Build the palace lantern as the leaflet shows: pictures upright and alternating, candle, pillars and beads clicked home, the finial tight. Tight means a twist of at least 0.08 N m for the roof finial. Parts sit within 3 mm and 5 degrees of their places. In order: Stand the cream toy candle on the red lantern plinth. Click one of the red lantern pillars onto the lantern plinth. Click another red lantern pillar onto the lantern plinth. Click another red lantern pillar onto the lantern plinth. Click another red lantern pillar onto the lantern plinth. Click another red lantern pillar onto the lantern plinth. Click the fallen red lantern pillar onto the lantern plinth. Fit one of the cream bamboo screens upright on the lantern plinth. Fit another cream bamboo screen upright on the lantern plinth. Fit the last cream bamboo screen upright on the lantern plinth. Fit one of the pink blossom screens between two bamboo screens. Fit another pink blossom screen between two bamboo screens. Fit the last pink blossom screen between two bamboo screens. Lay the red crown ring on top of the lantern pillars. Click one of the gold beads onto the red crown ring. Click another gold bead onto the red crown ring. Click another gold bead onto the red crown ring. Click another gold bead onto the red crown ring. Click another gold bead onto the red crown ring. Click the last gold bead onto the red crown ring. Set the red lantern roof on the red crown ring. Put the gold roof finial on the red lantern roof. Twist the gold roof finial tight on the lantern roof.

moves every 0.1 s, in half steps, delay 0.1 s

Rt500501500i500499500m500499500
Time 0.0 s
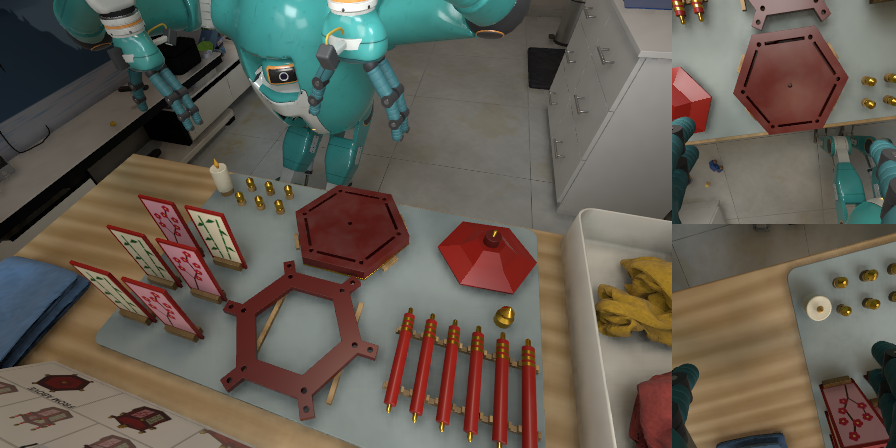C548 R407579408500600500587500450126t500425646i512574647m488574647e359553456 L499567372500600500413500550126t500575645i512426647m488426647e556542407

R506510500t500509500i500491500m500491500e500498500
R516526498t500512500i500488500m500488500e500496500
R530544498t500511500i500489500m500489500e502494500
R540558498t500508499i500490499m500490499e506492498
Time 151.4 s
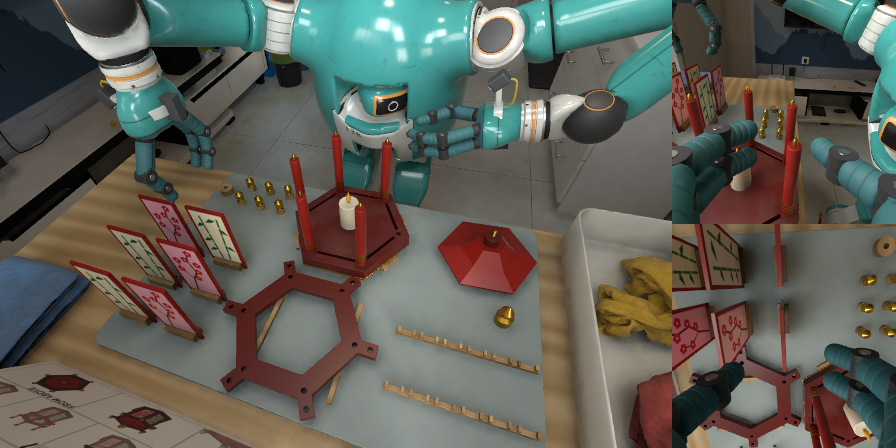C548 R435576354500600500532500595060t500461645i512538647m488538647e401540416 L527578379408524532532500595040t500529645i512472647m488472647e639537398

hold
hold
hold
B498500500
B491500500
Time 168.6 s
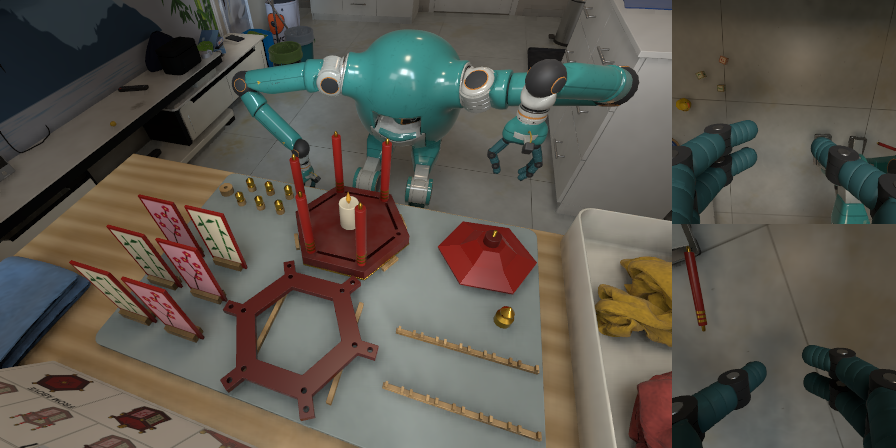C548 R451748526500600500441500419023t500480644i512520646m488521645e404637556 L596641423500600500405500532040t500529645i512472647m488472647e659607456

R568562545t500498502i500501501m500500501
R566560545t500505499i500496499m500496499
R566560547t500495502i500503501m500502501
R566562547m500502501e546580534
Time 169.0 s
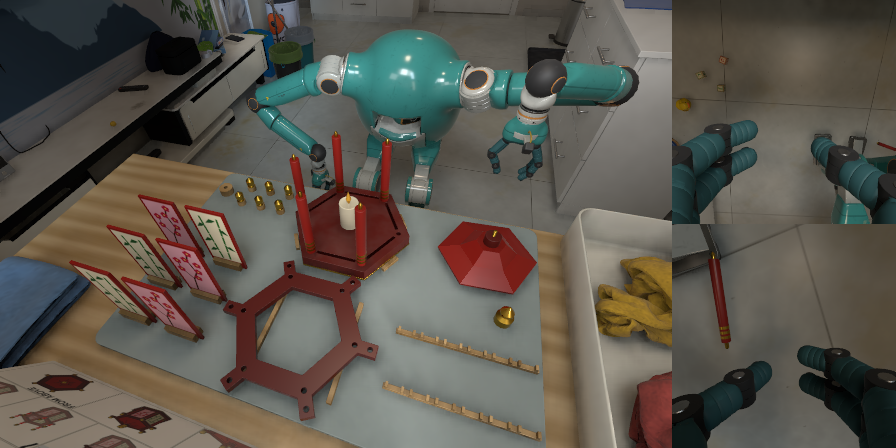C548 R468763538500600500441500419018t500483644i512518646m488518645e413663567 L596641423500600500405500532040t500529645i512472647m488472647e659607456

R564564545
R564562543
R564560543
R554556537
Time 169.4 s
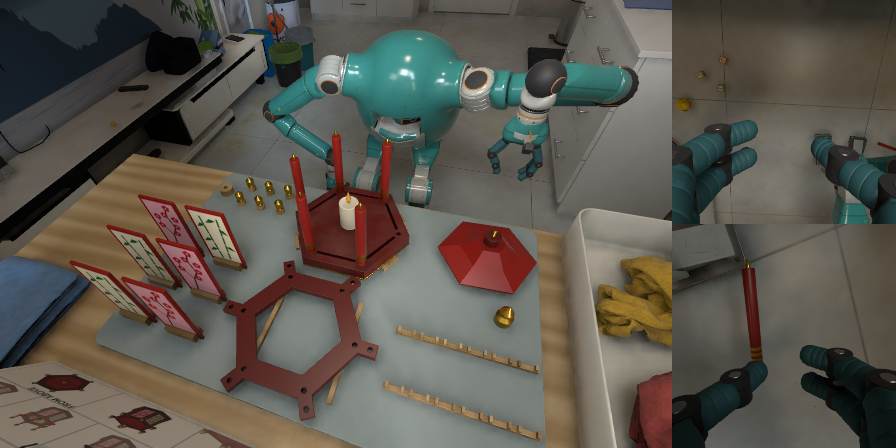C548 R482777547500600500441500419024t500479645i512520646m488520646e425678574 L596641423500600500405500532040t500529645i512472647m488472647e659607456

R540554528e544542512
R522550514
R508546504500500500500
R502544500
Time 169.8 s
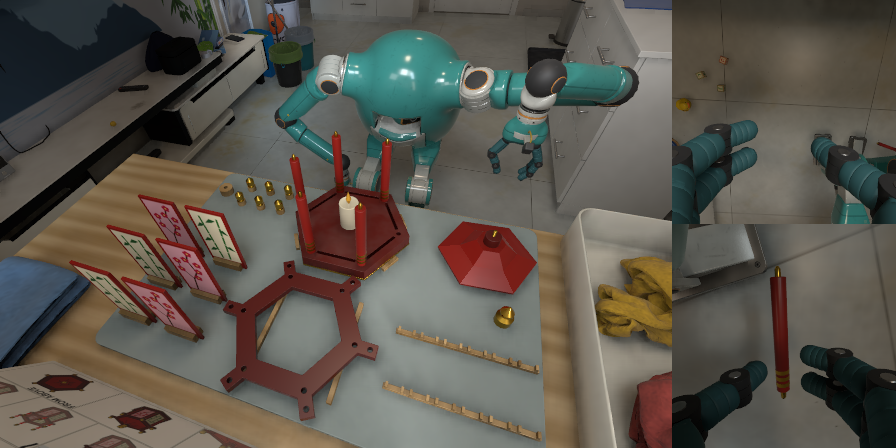C548 R487788551500600500441500419024t500479645i512520646m488520646e432685575 L596641423500600500405500532040t500529645i512472647m488472647e659607456

R502544500
R500540500
R498532500e512514488
R500522500
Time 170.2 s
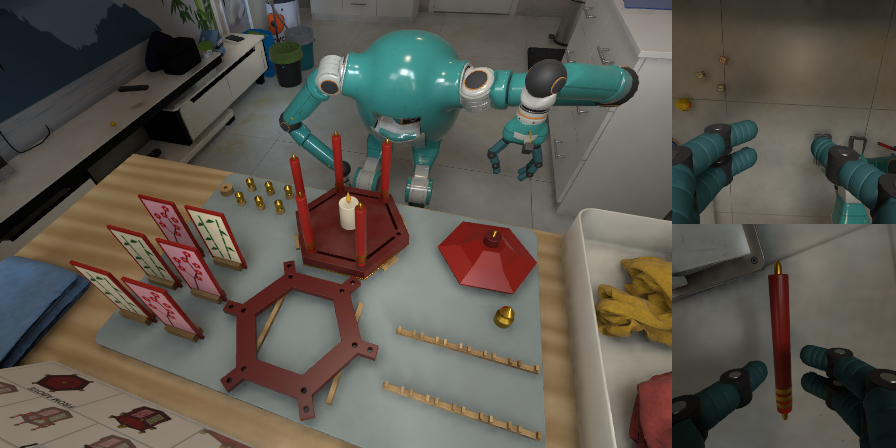C548 R487796551500600500441500419024t500479645i512520646m488520646e436689574 L596641423500600500405500532040t500529645i512472647m488472647e659607456

R500512500
hold
R500502500
hold
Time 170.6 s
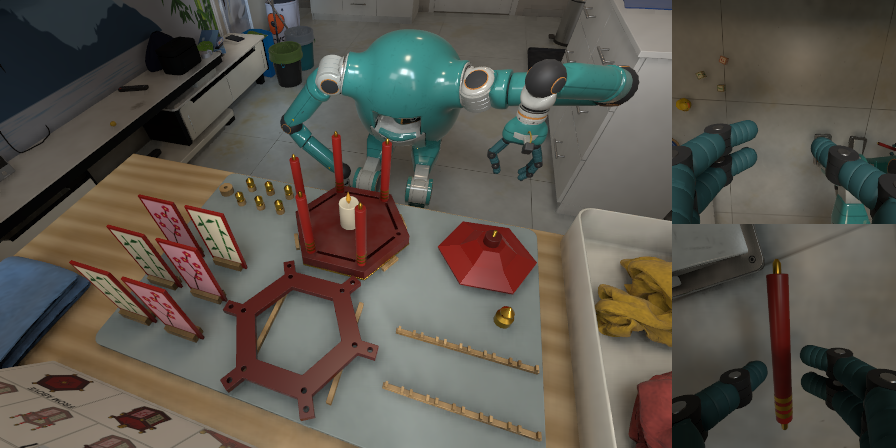C548 R487798551500600500441500419024t500479645i512520646m488520646e436689573 L596641423500600500405500532040t500529645i512472647m488472647e659607456

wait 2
R500502500
R500506502
R500510502500502500500
R500512502
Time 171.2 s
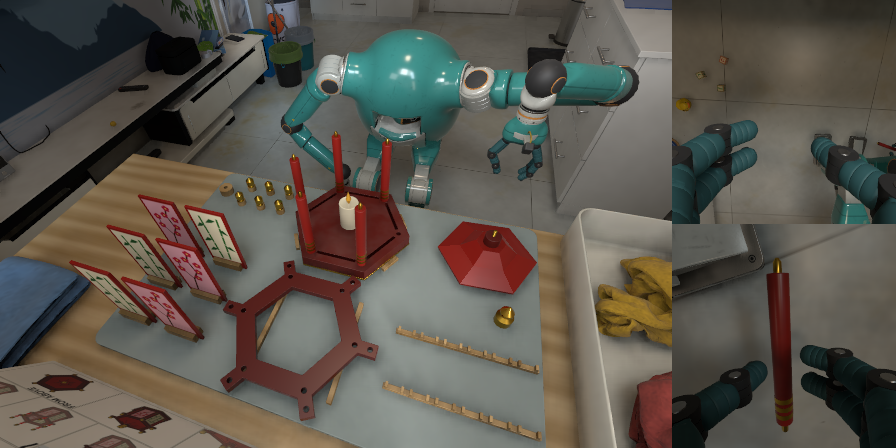C548 R487799551500600500441500420024t500479645i512520646m488520646e437690573 L596641423500600500405500532040t500529645i512472647m488472647e659607456

R498512500500502500500
R500512500
R500512500
R498512502
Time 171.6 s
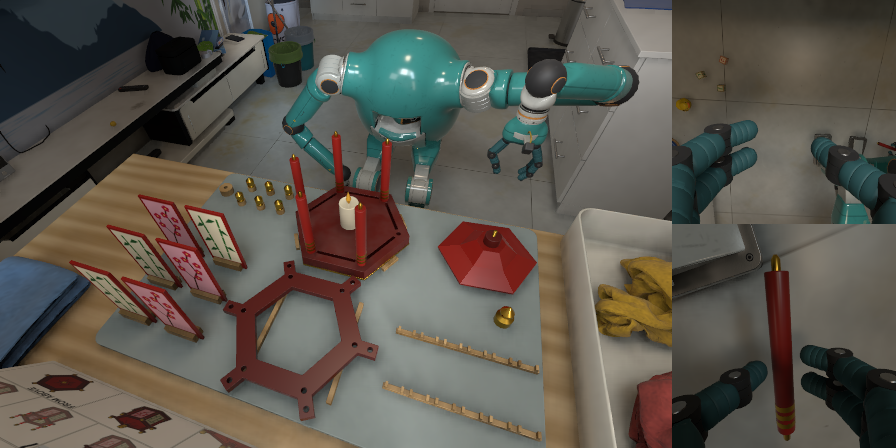C548 R487802551500600500440500420024t500479645i512520646m488520646e438691573 L596641423500600500405500532040t500529645i512472647m488472647e659607456

R498510500
R500508500
hold
hold
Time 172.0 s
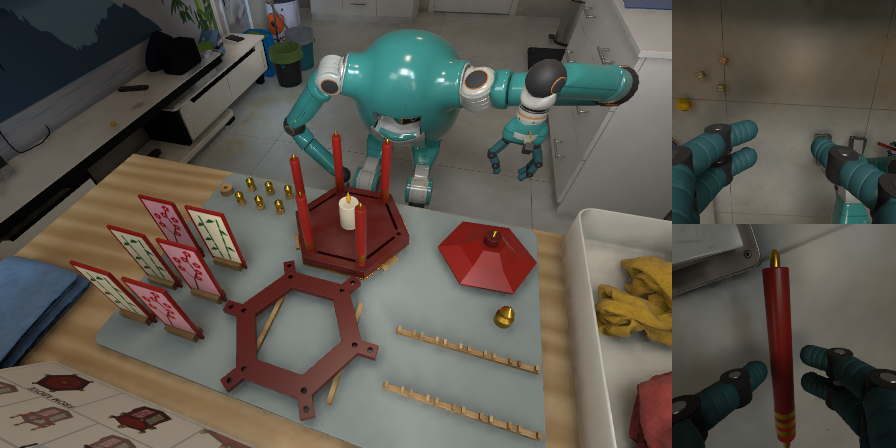C548 R487804552500600500440500420024t500479645i512520646m488520646e439692573 L596641423500600500405500532040t500529645i512472647m488472647e659607456

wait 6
R498500502
R494500504504500498500
R492498504506500496500
R490496504506500494500
R490498506506500494500
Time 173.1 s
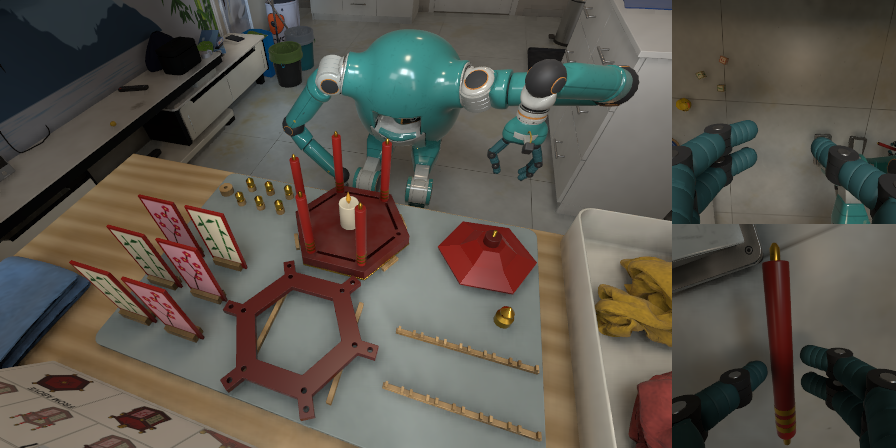C548 R486803552501600502440503420025t500479645i512520646m488520646e438691572 L596641423500600500405500532040t500529645i512472647m488472647e659607456

R490498506508500496500
R490498506508500496500
R488498504506500496500
R490498504506500494500
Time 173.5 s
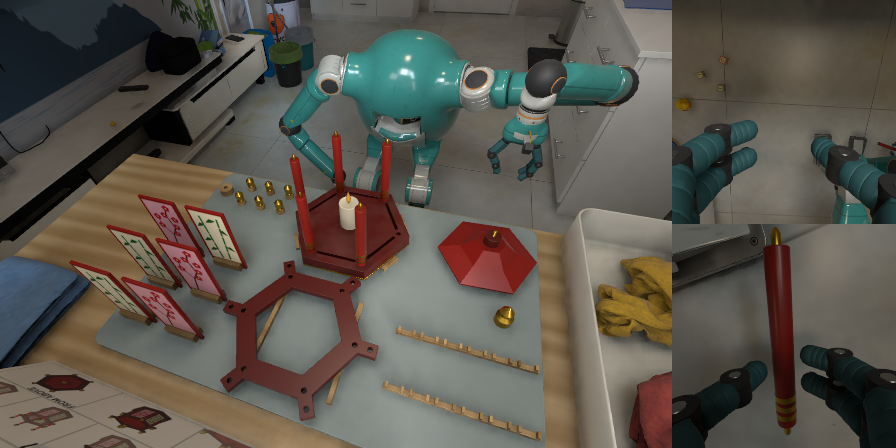C548 R484803554505600508440510420025t500479645i512520646m488520646e434689569 L596641423500600500405500532040t500529645i512472647m488472647e659607456

R490498506506500494500
R490500506506500496500
R490500506508500496500
R490500504508500494500
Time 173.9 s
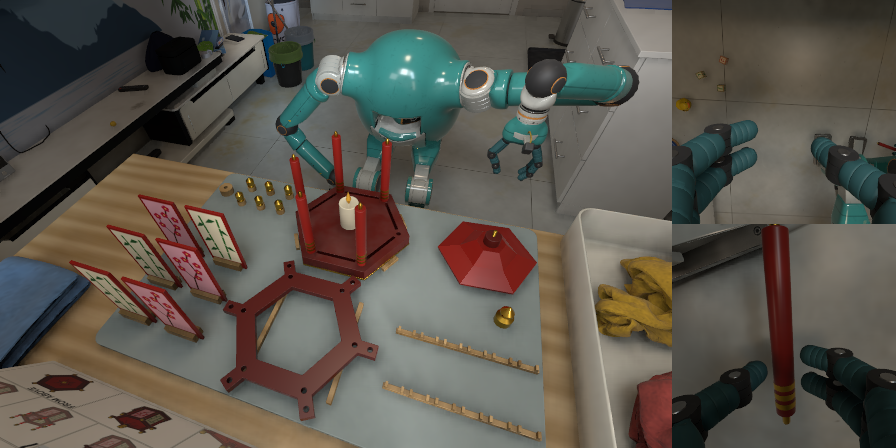C548 R482802555509599512441514421025t500479645i512520646m488520646e432688568 L596641423500600500405500532040t500529645i512472647m488472647e659607456

R490500506506500494500
R490500506506500496500
R490500506506500496500
R488502506508500494500e488496478
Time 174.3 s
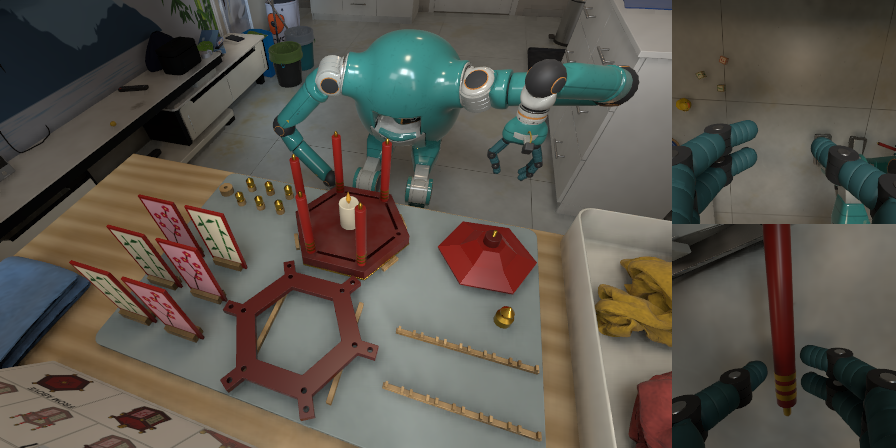C548 R480802556512598517441521422025t500479645i512520646m488520646e430687565 L596641423500600500405500532040t500529645i512472647m488472647e659607456

R488502506508500494500
R490502502506500496500
R494504504
R498508502
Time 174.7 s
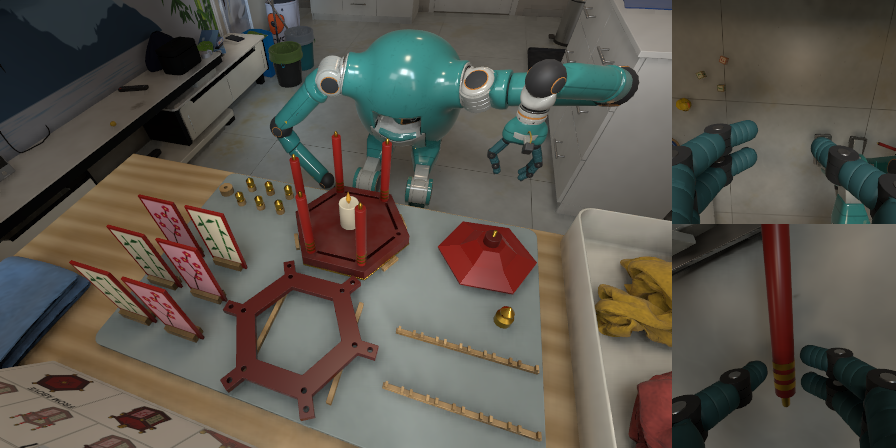C548 R478803558516596522442527423025t500479645i512520646m488520646e428686561 L596641423500600500405500532040t500529645i512472647m488472647e659607456

R502508502
R504508502
R502508502
R500506502
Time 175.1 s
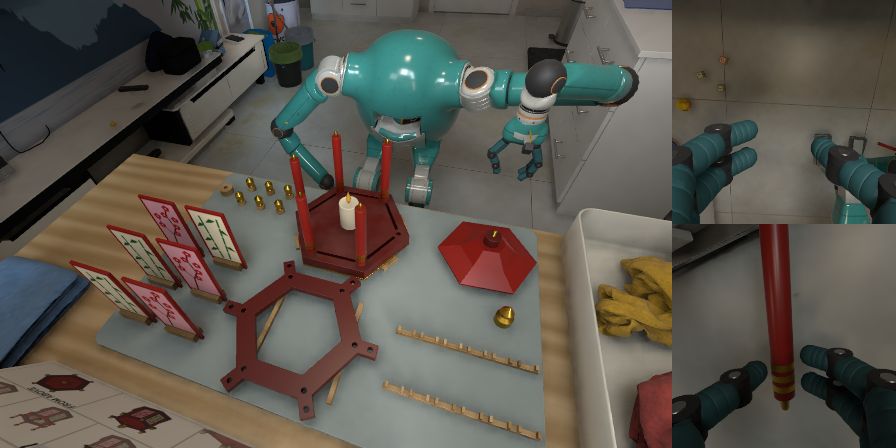C548 R478804558516596522442527423025t500479645i512520646m488520646e428687561 L596641423500600500405500532040t500529645i512472647m488472647e659607456

hold
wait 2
Rt500505500i500496500m500495500
hold
Rt500505500i500496500
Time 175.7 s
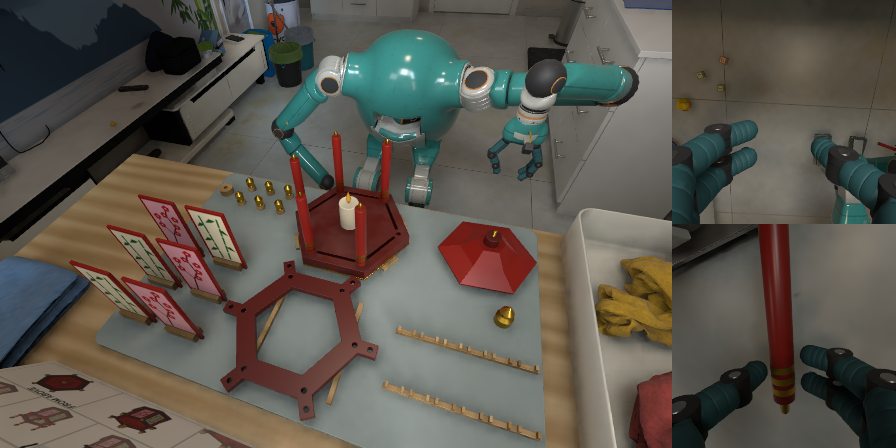C548 R478805558516596522442527423021t500481645i512519646m488518646e429687561 L596641423500600500405500532040t500529645i512472647m488472647e659607456

Rt500505500i500496500m500495500
Rt500501500i500496500m500499500
Rt500504498i500498499m500497499
Rt500514494i500491496m500490496
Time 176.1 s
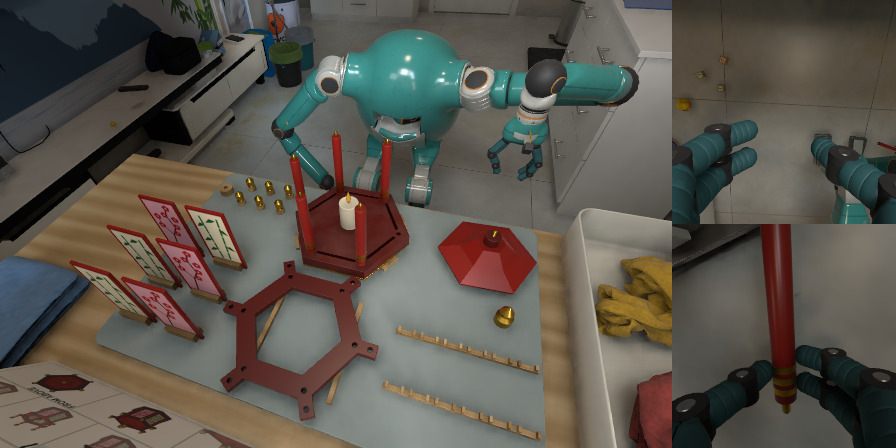C548 R478805558516596522442527423016t500483646i512516647m488516647e429687561 L596641423500600500405500532040t500529645i512472647m488472647e659607456

Rt500524488i500484493m500482492
Rt500526486i500480491m500479491
hold
Rm500479491
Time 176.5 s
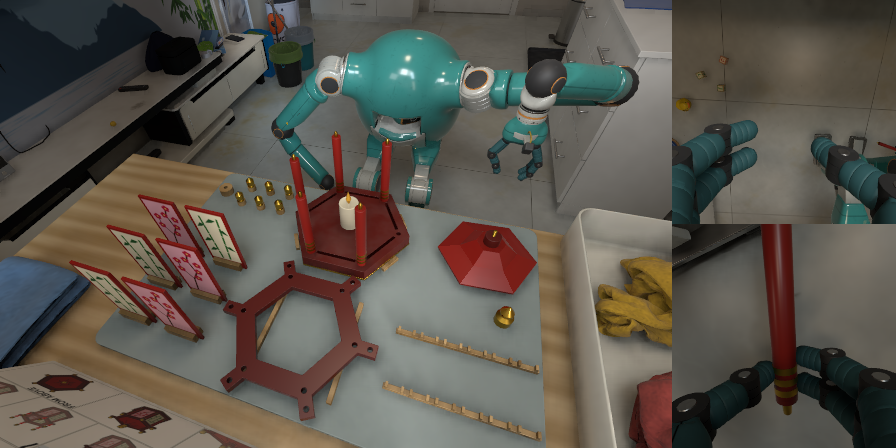C548 R478805558516596522442527423012t500486644i512515646m488515646e429687561 L596641423500600500405500532040t500529645i512472647m488472647e659607456

Rt500524487
Ri500480491
R500496500
R498490500
R496480500
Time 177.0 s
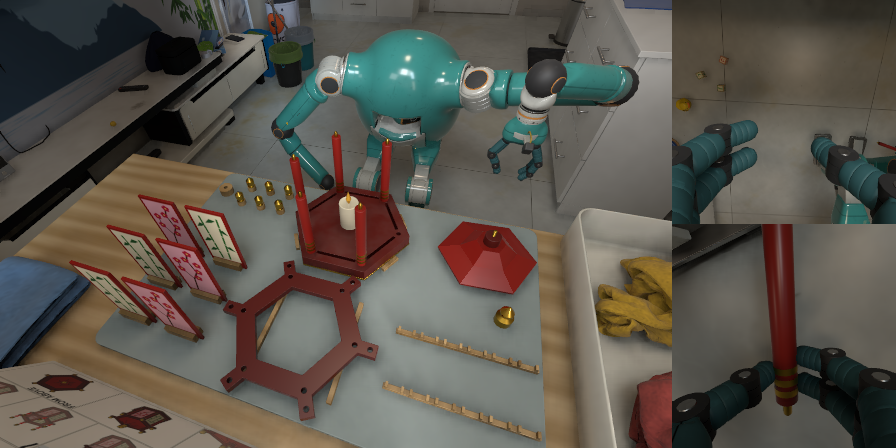C548 R478805558516596522442527423012t500486644i512515646m488515646e429687561 L596641423500600500405500532040t500529645i512472647m488472647e659607456

R492470496
R484458486496502498500
R472448470490502496500e458452498
R464440456482502496500
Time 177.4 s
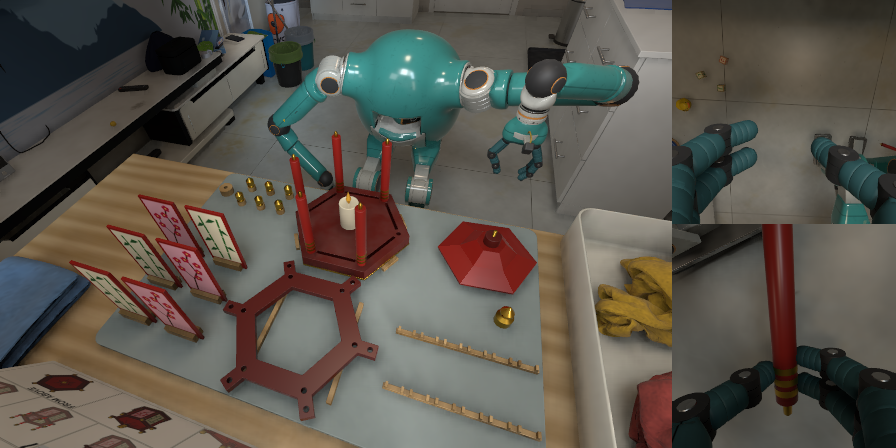C548 R475797556517597520442526423012t500486644i512515646m488515646e422680562 L596641423500600500405500532040t500529645i512472647m488472647e659607456

R459434446478502496500
R455432442478502494500
R453432436478502494500
R453432438478502494500
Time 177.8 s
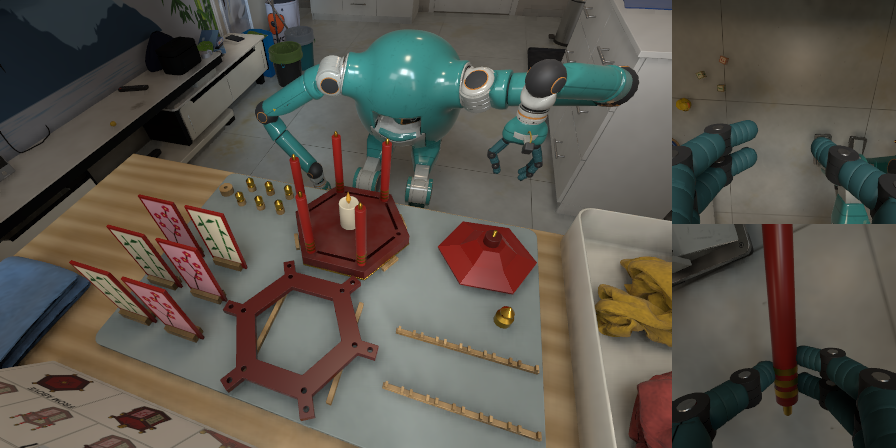C548 R467785546520598506441517421012t500486644i512515646m488515646e415668563 L596641423500600500405500532040t500529645i512472647m488472647e659607456

R453430440476504494500
R455434442478504496500
R463444450480502496500
R472458460484500496500
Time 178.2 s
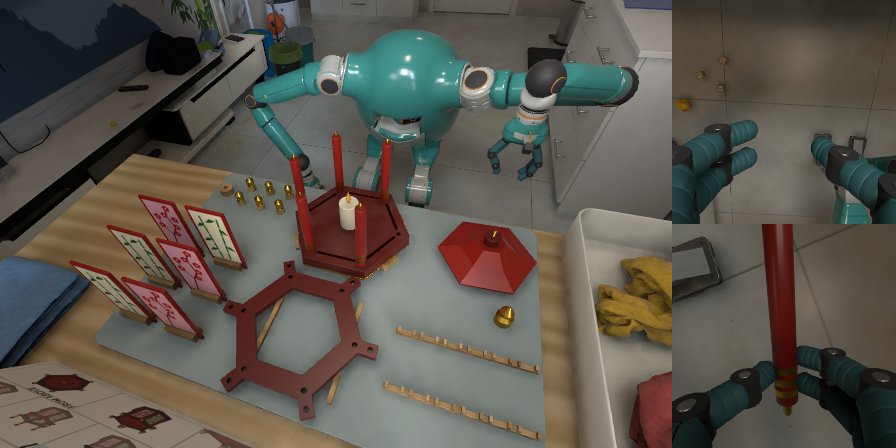C548 R457768531523597488440504420012t500486644i512515646m488515646e407649562 L596641423500600500405500532040t500529645i512472647m488472647e659607456

R482474476490500498500
R490488488
R496496496
hold
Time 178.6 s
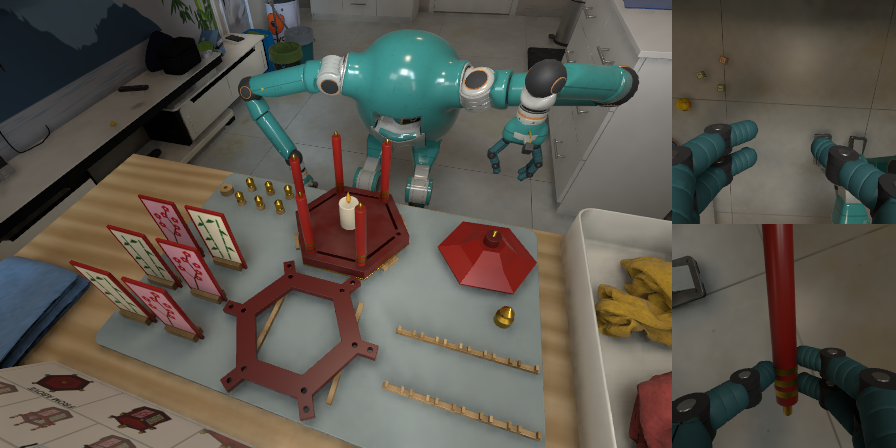C548 R453763526524595482440500420011t500486644i512515646m488515646e406645562 L596641423500600500405500532040t500529645i512472647m488472647e659607456

R500500500
hold
R500498500 L500498500
R500490500498500500500e500490502 L500490500e502492502
R500480498e504482510 L500480502e502482504
R500472500e506474516 L500470502e502474504
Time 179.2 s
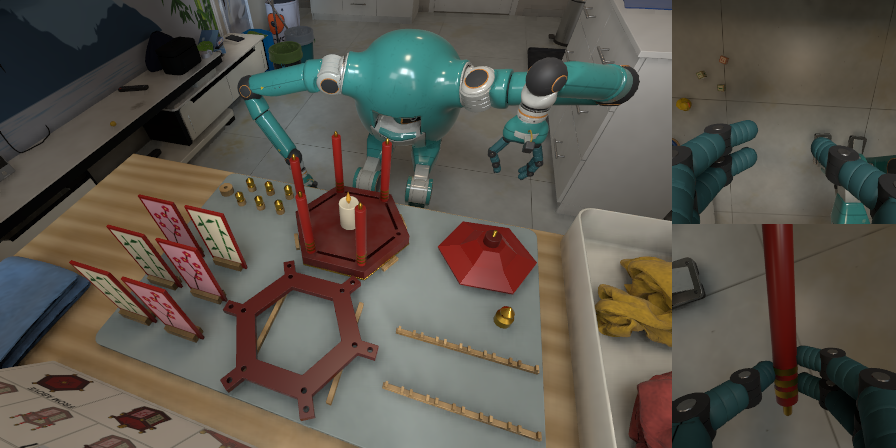C548 R453762526524595481440499420011t500486644i512515646m488515646e406644562 L596639423500600500405500532040t500529645i512472647m488472647e659606456

R500464500e506468516 L502462502500500502500e500470500
R498454498t500523488i500479491m500478490e506458516 L500454500e498470498
R498448498e504452516 L500448500e494470492
R500450500e504454514 L500450500e494470492
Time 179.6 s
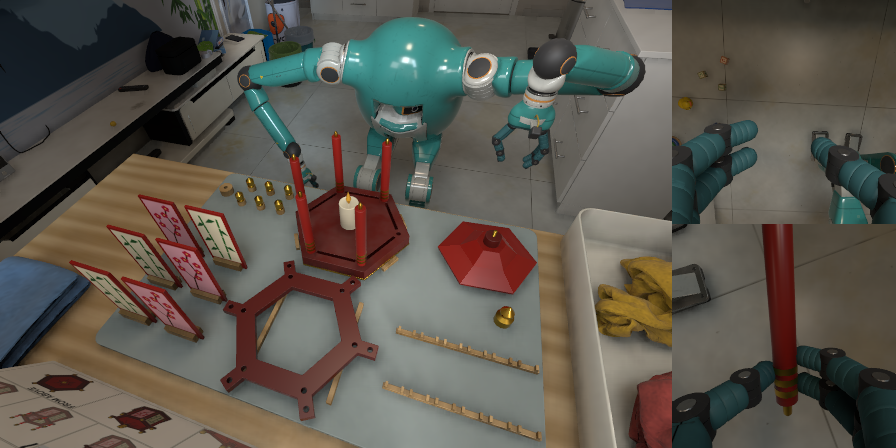C548 R453753525524595481440499420011t500486644i512515646m488515646e407637565 L597630424499600500405499532040t500529645i512472647m488472647e659600456

R500456500e506460512 L500456500e496468496
R500458500e506460512 L500456500e496466498
R500456500e506460512 L500456500e496464498
R500454500e504456510 L500454500498500498500e496464498
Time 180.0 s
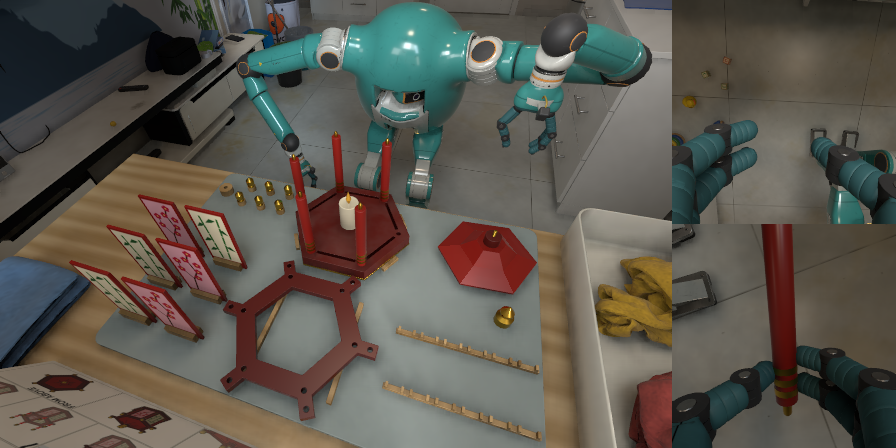C548 R453741525524595481440499420011t500486644i512515646m488515646e409625569 L597619424499600500405499532040t500529645i512472647m488472647e657591455

R500454500e504456510 L500454500e496464498
R500456500e504458510 L500456498e496464500
R500456500e504458510 L500458498e496464498
R500456498e504458510 L500456500e496464498
